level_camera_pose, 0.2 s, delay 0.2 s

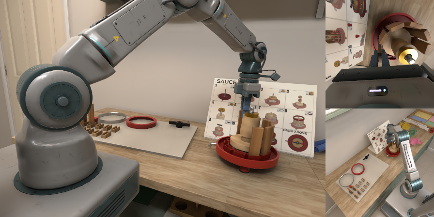R 316 187 705, 0 100 0, -7 0 -100, 9. Base. Camera 344, 1 24 97, 100 -4 0
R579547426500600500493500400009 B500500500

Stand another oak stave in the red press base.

R579549427500600500493500400000
